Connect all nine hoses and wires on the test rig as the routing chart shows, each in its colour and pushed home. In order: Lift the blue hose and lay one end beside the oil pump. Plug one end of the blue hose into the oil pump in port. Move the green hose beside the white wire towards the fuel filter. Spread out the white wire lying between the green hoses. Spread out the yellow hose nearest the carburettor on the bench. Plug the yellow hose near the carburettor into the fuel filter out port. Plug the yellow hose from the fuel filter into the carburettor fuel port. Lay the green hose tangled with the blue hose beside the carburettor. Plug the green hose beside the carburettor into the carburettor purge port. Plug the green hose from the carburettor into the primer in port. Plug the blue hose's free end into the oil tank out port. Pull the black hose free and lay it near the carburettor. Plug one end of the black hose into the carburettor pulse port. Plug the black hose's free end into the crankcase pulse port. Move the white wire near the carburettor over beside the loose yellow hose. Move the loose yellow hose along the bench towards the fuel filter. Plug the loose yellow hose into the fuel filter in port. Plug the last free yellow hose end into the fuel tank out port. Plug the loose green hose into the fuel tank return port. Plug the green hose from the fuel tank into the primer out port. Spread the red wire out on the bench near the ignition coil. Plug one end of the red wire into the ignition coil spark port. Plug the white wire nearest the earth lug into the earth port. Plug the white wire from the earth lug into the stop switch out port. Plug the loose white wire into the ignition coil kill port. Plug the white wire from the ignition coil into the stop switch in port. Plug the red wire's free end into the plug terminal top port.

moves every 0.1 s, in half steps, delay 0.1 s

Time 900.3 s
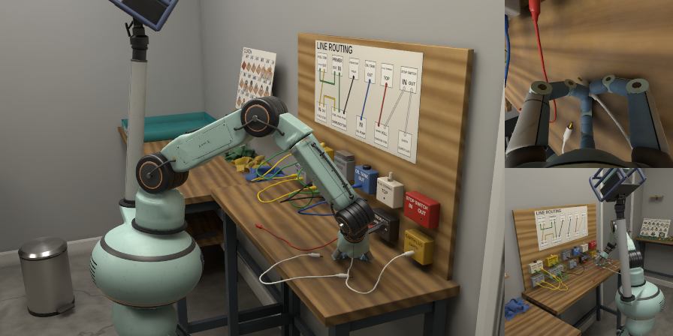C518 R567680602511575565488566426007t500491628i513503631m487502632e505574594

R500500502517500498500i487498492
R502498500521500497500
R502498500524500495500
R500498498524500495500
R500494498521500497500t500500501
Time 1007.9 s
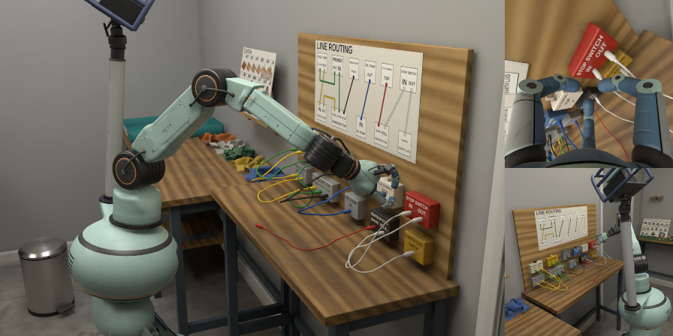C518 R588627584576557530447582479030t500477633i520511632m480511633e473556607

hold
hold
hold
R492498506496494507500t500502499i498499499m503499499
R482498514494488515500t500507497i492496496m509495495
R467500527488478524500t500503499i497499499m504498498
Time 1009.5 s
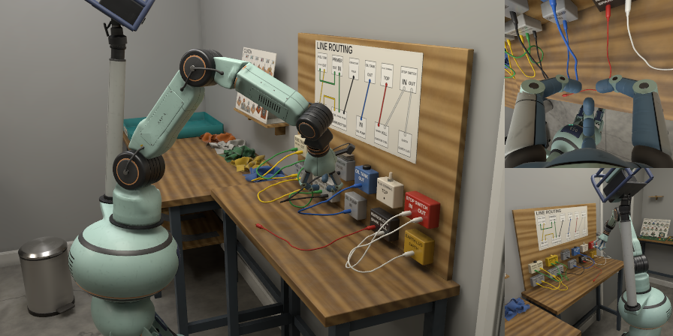C518 R544631616513587547479549415025t500480633i517510633m482510633e463544621

R403516571509432506500
R407530568513436505500
R410550565517440506500
R422576557519448507500
R437596549517458506500
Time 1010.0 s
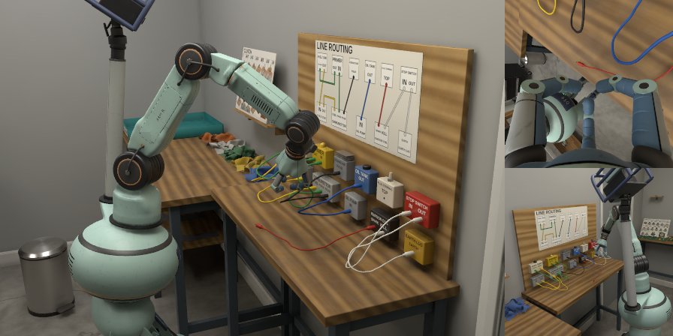C518 R518638635480583552528555421025t500480633i518510633m482510633e460541627

R459598535513472505500
R474590521509482504500
R485570513505490503500
R490546508503494503500
R495522503
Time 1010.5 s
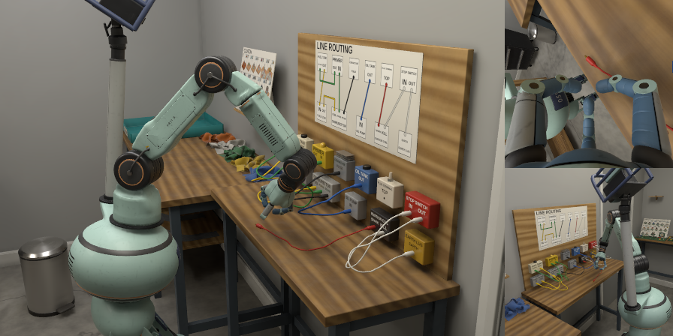C518 R506662643463576554543565437025t500480633i518510633m482510633e473550627

hold
hold
hold
hold
R492508515
R484516531500502500500
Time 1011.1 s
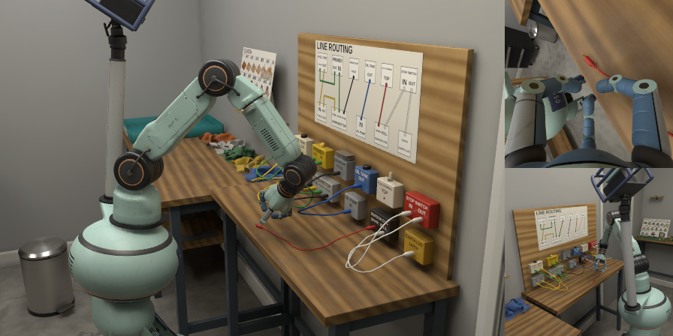C518 R506665644462576554543565438025t500480633i518510633m482510633e474552627

R478524548
R473532559500504500500
R474540556
R479542542500502498500
R489538520
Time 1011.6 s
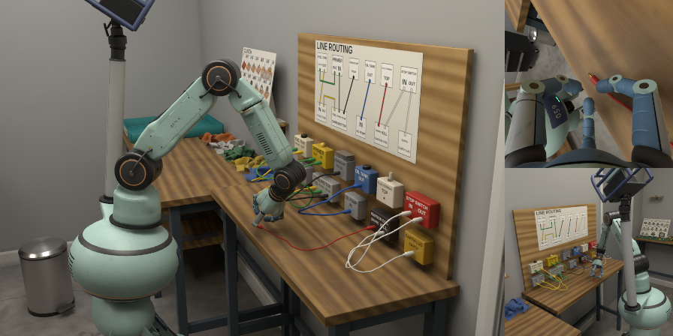C518 R499673657463576554542566437025t500480633i518510633m482510633e476553632

R499530506500502500500
R500518500
hold
hold
Ri500501500
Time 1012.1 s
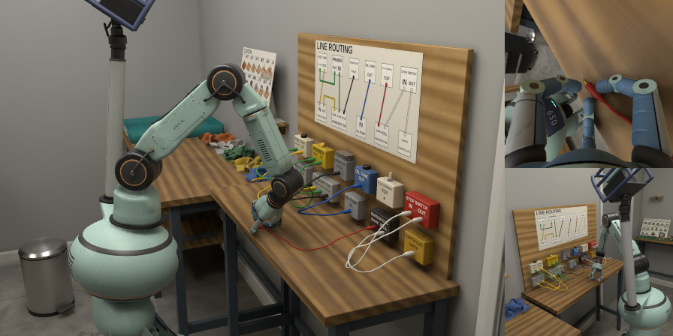C518 R499679659464576555541565437025t500480633i518510633m482510633e479556633

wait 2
R505504497502504500500
R507508496502508500500
hold
Ri501503501
R502504500t500505500i496500501m505500501
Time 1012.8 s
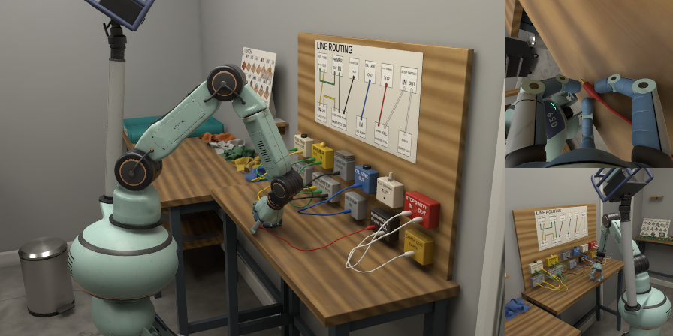C518 R500679658466575556539566436024t500479633i517508632m482507632e479556632

hold
Rt500505499i495500500m505500500
Rt500505500i495499500m506500500
Rt500504500i495499500m506500500
Rt500504500
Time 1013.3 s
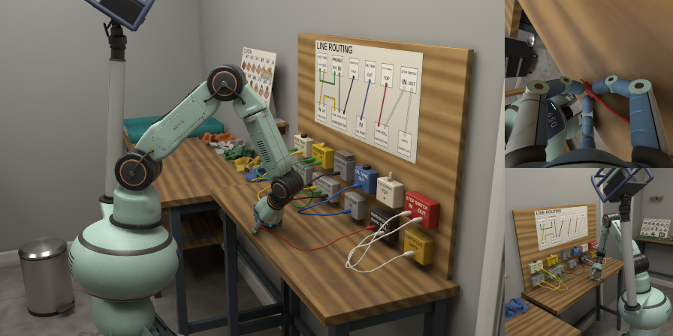C518 R500679658466575556539566436015t500485632i514506632m485506633e479556632

Rt500500499i497500498m503500498
Rt500502497i493498495m507498495
Rt500504495i489496491m511496491
Rt500505496
R500502500504500501500i489496492
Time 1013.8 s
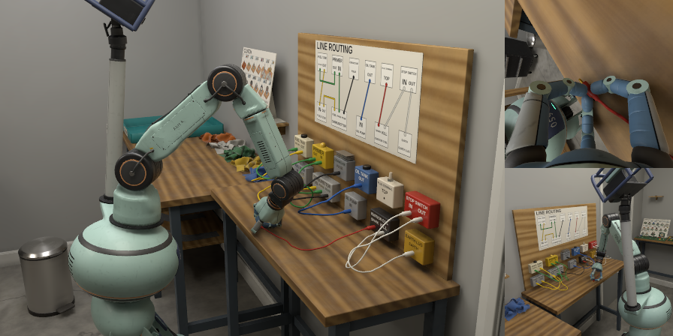C518 R500679658466575556539566436009t500489630i512504632m488504632e479557632

R500500500511500507500t500502499i488496492m512496491
R500498500516500510500
R502498500518500511500t500501500
R502496500520500511500i488497492
R500494498522500511500
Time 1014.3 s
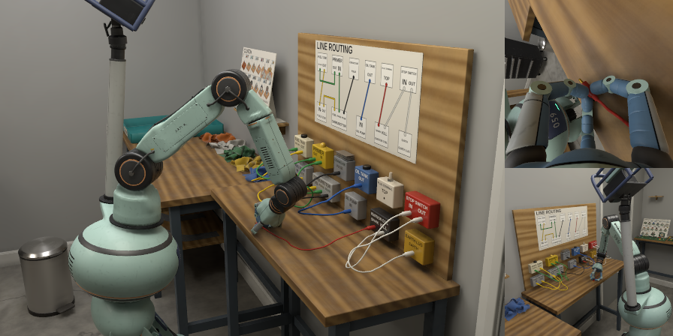C518 R500679658462567563535574442007t500491628i512504632m487504632e483561629

R500494498516500510500t500501501
R500492498m513497491
R502484500500500500500
R500476500497500497500
R500474500493500496500
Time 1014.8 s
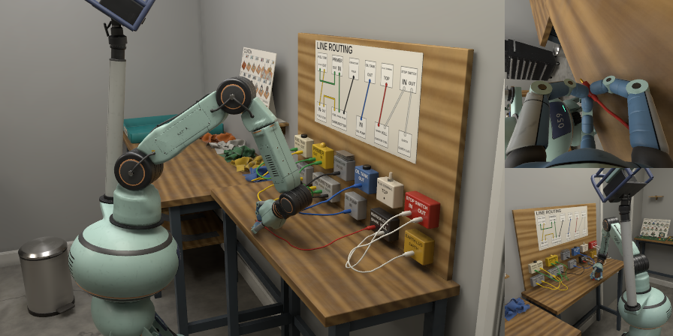C518 R500676658458558570530582451007t500491629i512504632m487504632e485564627

R498478500493500496500m513496490
R498482500495500497500
R500488500
R502494500i488498491
hold
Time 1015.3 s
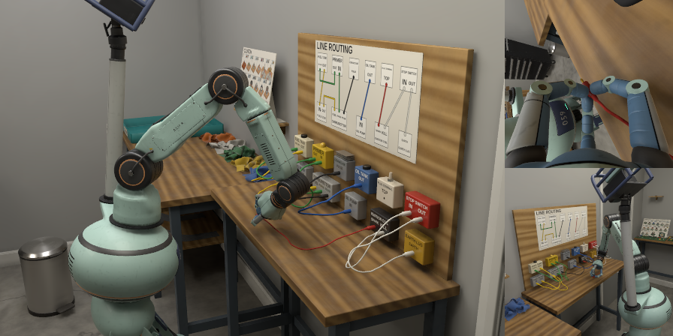C518 R500671658460562567532578447007t500491629i512504632m488505632e480558629

hold
Ri488498492
hold
Rt500500501
Ri488499492
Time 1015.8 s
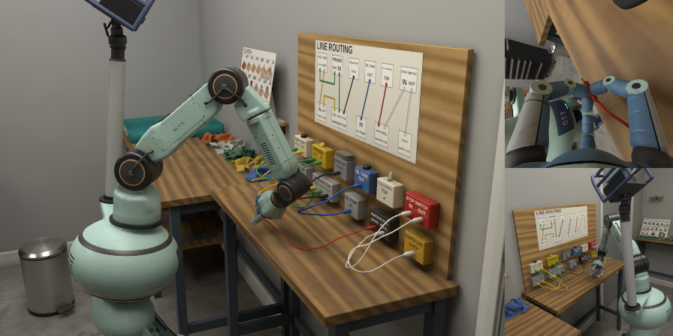C518 R500670658460562567532578447007t500491629i512504631m488505632e480558629

Rm514496489
R505492495500504500500
R513482489500510500500t500501500i488499493
R526470479500520500500
R536460470502528500500
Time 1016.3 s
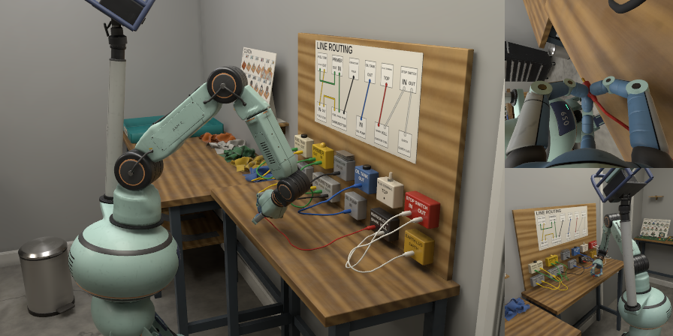C518 R501669658461562568531578446007t500490630i511504631m488505632e479557628

R545448459504536501500
R555440452502542500500
R558438446502546500500
R557440442504548501500i488499493
R559444436504550501500
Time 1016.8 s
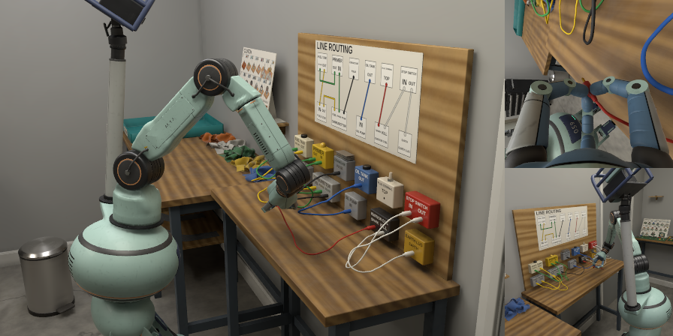C518 R515654646488561578510579440007t500490630i511504631m488505632e471550621

R559450436502550499500
R558458438500550498500
R560464438500550500500
R565470442502550500500
R568478449502548499500i488499493
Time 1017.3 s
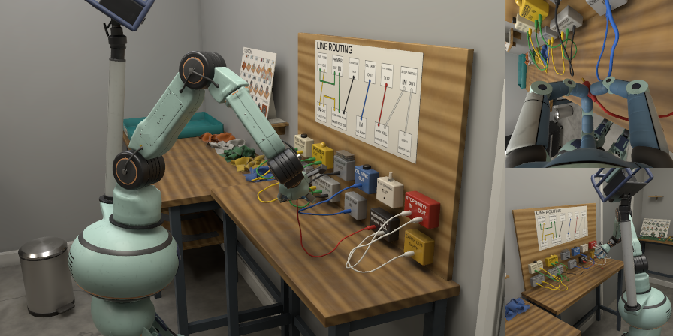C518 R533641629525560576482580443007t500490630i511504631m487504632e463545616

R575486461500548498500
R581492472498550500500
R589500480498552500500
R594504484500550498500m514497489
R596510484500550498500
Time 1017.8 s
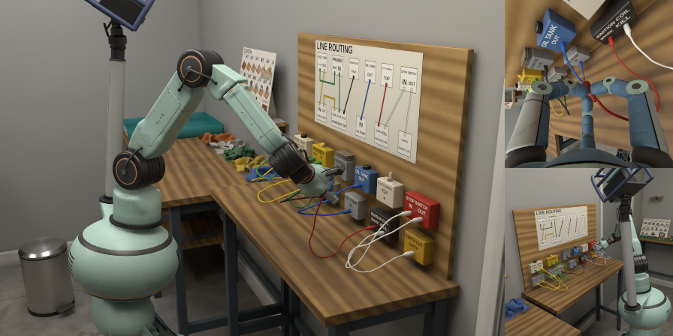C518 R555638618556559558459581458007t500490630i511505631m488504632e463545617

R592514487500548498500
R579516496501540496500
R567520506499528494500
R553518511499516496500
R534516512
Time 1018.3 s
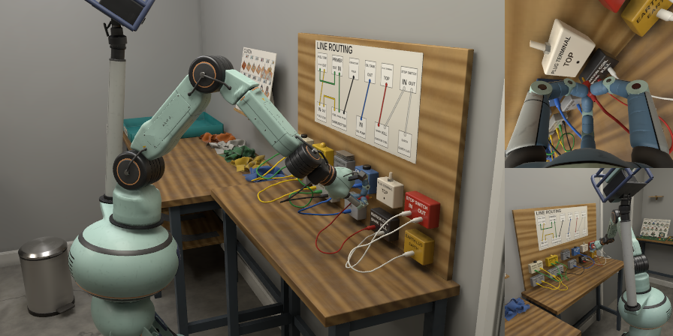C518 R578641615575557534448582477007t500490630i511505631m488504632e470549620

R518510511
R507504506
hold
hold
R500500500500502500500
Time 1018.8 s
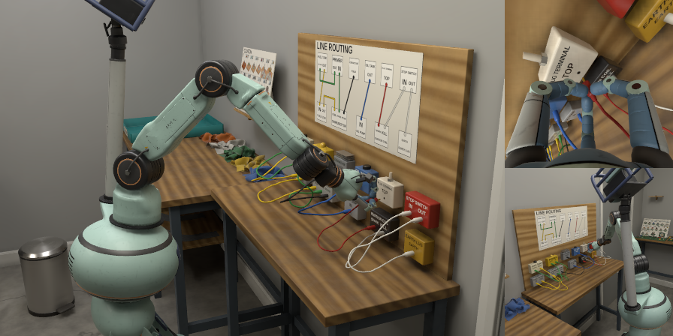C518 R583643616576556532448583478008t500490630i511505631m487504632e473552621

hold
hold
R506500499500496498500
R510498500501494496500t500501500
R513498499501492494500
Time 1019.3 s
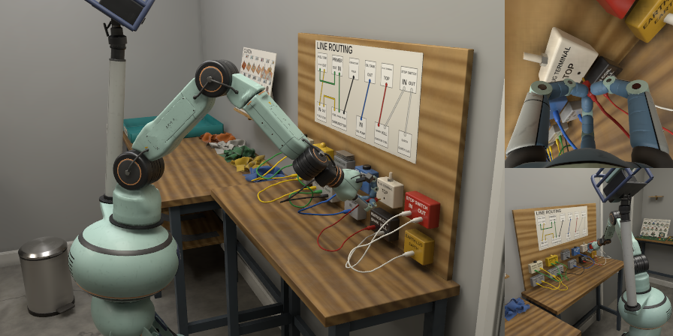C518 R584643616576556532449583478008t500490630i511505632m487504632e474552621

R512498501503492495500
R510500500
R505502503
R502502507
R501502506
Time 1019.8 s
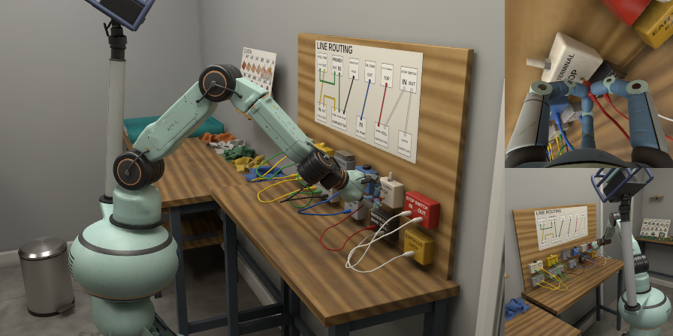C518 R586643617576553537452585477008t500490631i511505632m487504632e476555620

R501502504m515497488
R503502503
R503500503500500498500
R504498501501502494500
R504496501504502493500
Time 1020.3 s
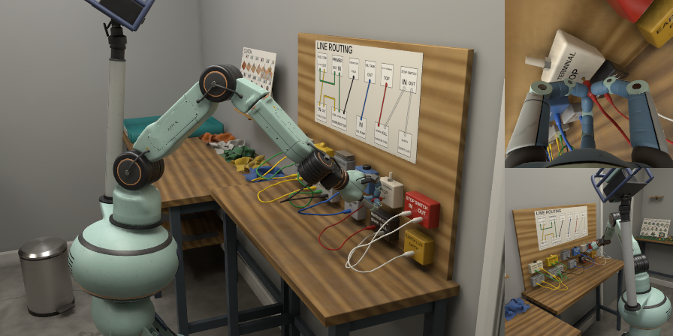C518 R587643618577552537453585477008t500490631i511506632m487504632e476555620

R504494501503502495500i488497493m515498489
hold
R503498503500500498500
Ri488497492
hold
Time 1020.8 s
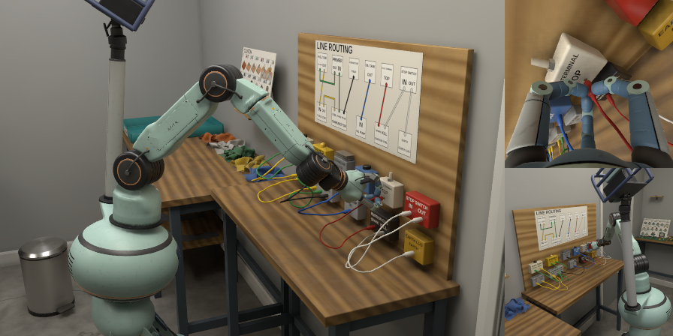C518 R587642618579549537456587479008t500491631i512506632m488504631e476555620

Rm515499490
hold
Ri488496492
Rt500500499
hold
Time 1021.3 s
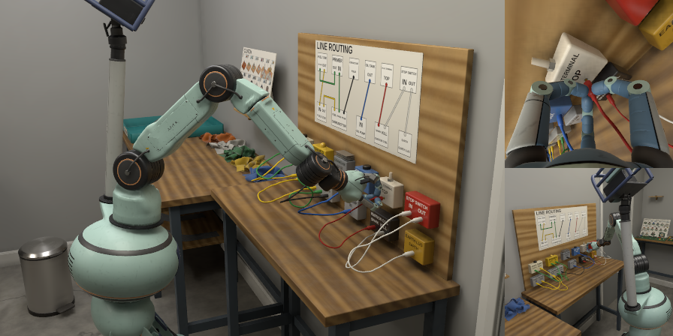C518 R587642618579548537456587480008t500491631i512506632m488504631e476555620

Rt500503498i485494489m517498488
R504500501500500498500t500510491i479489482m520491483
R504500501501502494500t500512490i477488479m522490480
R504498501503504495500i477487478m523490480
R504498499503502495500m524490479
R504500501502502492500t500510493
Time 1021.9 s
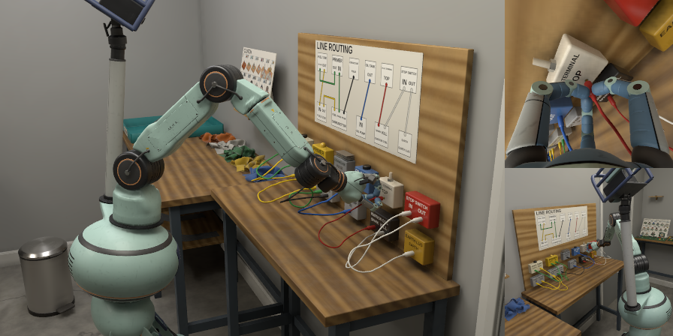C518 R587642618581546536458589482007t500493628i512507632m487504631e476555620

R506500501502504492500i477486477
R506498501503502495500m524490478
R508498502
R507498504501500496500
R509500506
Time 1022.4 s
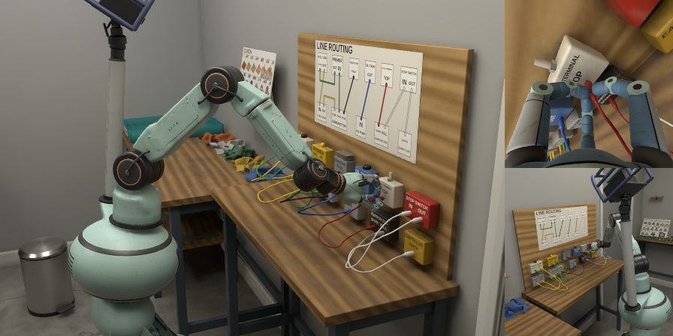C518 R588642618584541536462591484007t500493628i512507632m487504631e477556620

R511500505
R512500503t500509494
R512500501500500500500
R514496501
R514494503t500508495i477486476m525491477
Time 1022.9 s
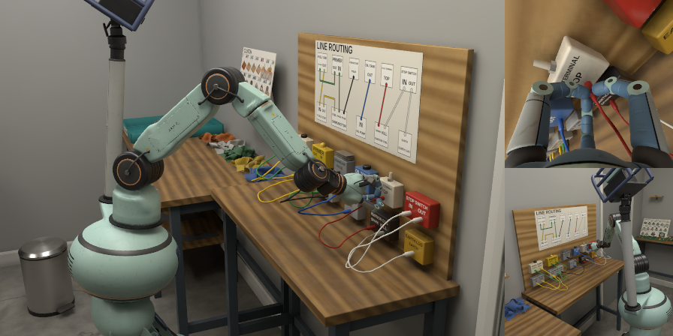C518 R589642618584541536462591484007t500493627i511507632m487503631e478557620

R511492507
R509496506
R511498507t500507496i478483476m527494477
R511500507
R511500505
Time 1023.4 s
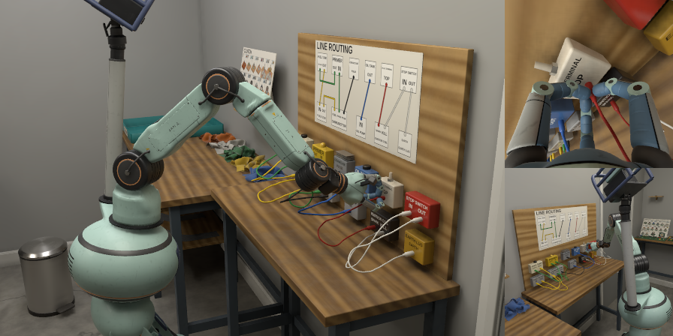C518 R589642619584541536462591484006t500494627i511509632m487502631e478557620

Rt500506497m527494476
hold
hold
hold
R501498502t500506498i478482475m528495476
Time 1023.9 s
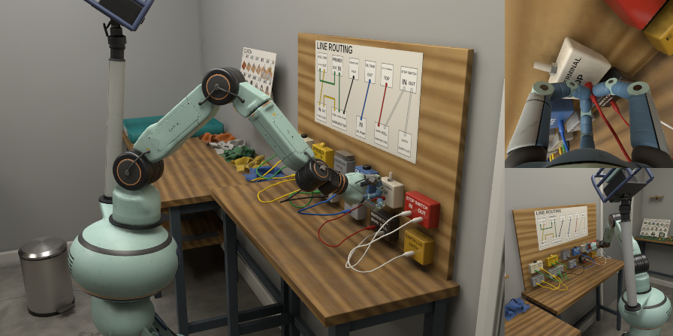C518 R590642619584541536462591484006t500494627i511509632m487502631e478557620

R494498499
R494498499
Ri478483474m528497475
R496498499
hold
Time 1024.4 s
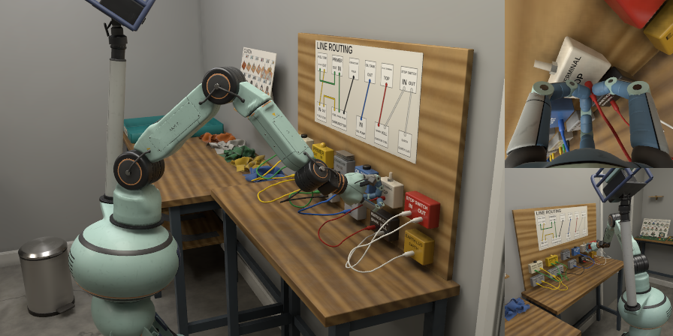C518 R589642619584541536463591484006t500493628i511508633m488501632e478557620

hold
Rt500503499i487490488m516497488
R498496500t500501500i499500500m501500500
R497484497t500498500i502501500m498501500
R495470497t500495500i504502500m496502500
R489464495500500502500t500488502i508504499m491506500
R483462494499500506500t500488503i507503500m493507501
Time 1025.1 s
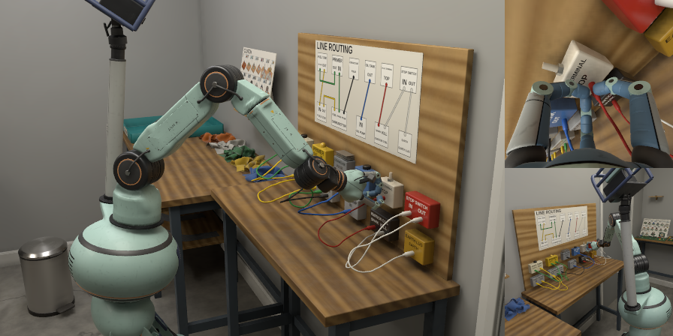C518 R589640618584541536463591484007t500493628i512508633m487502632e476555620

R468458488495500513500t500490503m496507501
R450456486491500520500t500497502i500499500m501504500
R437462481490500524500t500499501m502502500
R430470475490500522500
R423484469491500520500
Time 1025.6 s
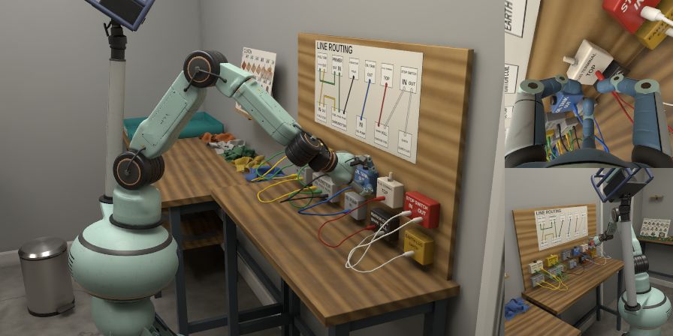C518 R578628615578553533451585479026t500480632i518511632m481510632e464544623

R419494468493500519500
R417496470494500515500
R414498471494498515500
R412498471494498515500
R413496469494500515500
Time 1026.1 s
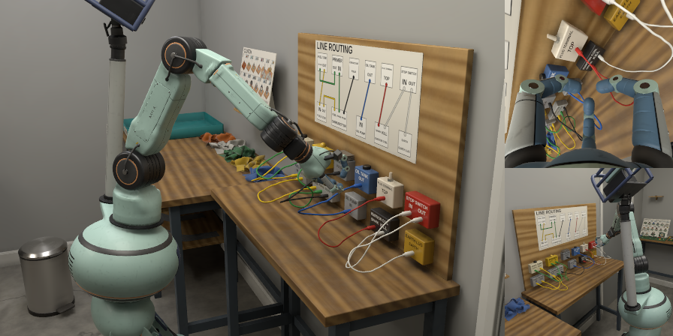C518 R555626606569566529439575474025t500479632i518510632m482510632e450536625

R415498469494500515500
R421500471494500515500
R438500477495498511500
R459500482498498508500
R481500491499500506500
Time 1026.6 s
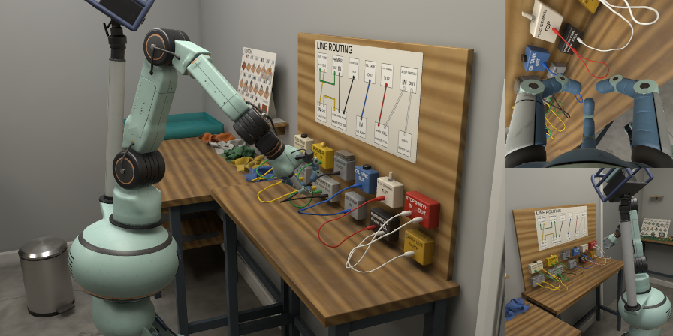C518 R534625598561575525431566470025t500479632i518510632m482510632e438531628

hold
hold
R500502500
Rt500494500i506503500m494503500
Rt500487503i516509508m484509508
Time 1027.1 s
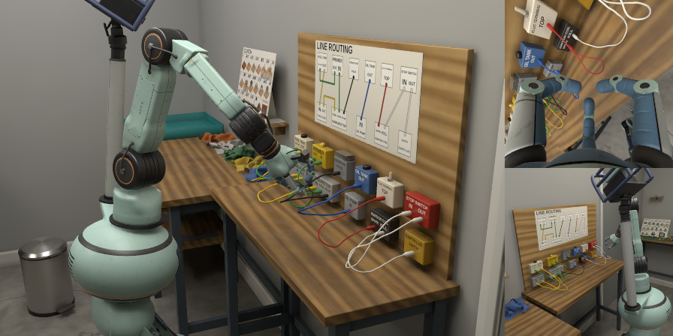C518 R531625597559577525429564470025t500479632i518510632m482510632e437530629

Rt500480512i522513513m478513513
Rt500467514i526515512m474515512
Rt500474510i521512507m479512507
hold
hold
